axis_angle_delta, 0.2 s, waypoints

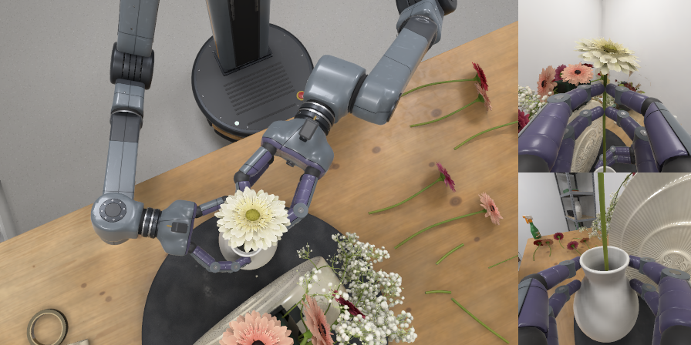R 710 -326 203, 53 81 -25, 84 -54 0, 66, tips 22 -42 176, 22 43 176, -22 53 176, -22 -52 176. L 711 -300 459, 59 -80 8, -81 -59 1, 0, tips 22 10 176, 22 -9 176, -22 -10 176, -22 10 176. Camera 740 -307 1000, -18 8 -98, 41 91 0

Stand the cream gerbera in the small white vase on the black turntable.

right position: 0.0 0.0 0.0; rotation: 0.70 -0.53 -0.48 0.2; gripper: 5.1; thumb: 0.0 1.0 -0.2; index: 0.0 -1.4 -0.2; middle: 0.0 -1.6 -0.1; ring: 0.0 1.7 -0.1
left position: 0.0 1.2 -4.2; rotation: -0.99 0.07 0.12 4.3; gripper: 0.0; thumb: 0.0 -1.1 -0.5; index: 0.0 1.4 -0.6; middle: 0.0 1.4 -0.6; ring: 0.0 -1.5 -0.7
